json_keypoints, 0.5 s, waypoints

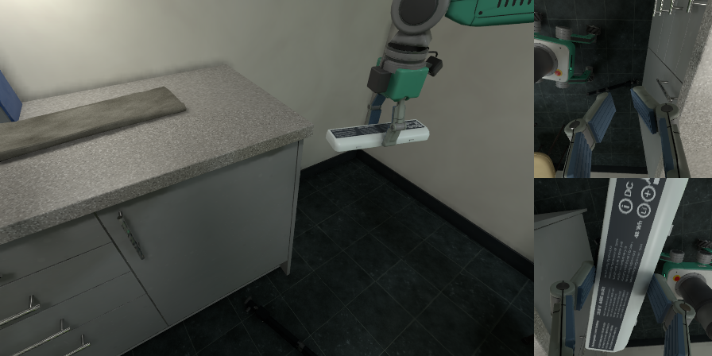R 458 -418 266, 0 0 -100, -99 17 0, 53. L 437 243 320, 0 0 -100, 90 43 0, 21. Base. Head -22 41. Camera 120 -37 542, 70 -28 -66, -38 -93 0
{"right": {"points": [457.8, -417.8, 386.3, 493.9, -424.4, 266.3, 421.6, -411.7, 266.4]}, "left": {"points": [436.1, 243.5, 439.8, 454.9, 251.8, 319.9, 418.2, 234.4, 319.8]}, "base": [0.0, 0.0, 0.000], "head": [-0.385, 0.714]}

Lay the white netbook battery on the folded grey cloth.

{"right": {"points": [459.1, -418.5, 386.5, 490.2, -423.9, 266.4, 427.5, -412.9, 266.6]}, "left": {"points": [437.5, 242.4, 439.5, 456.0, 251.0, 319.6, 419.3, 233.6, 319.5]}, "base": [127.3, 71.2, 0.118], "head": [-0.382, 0.715]}
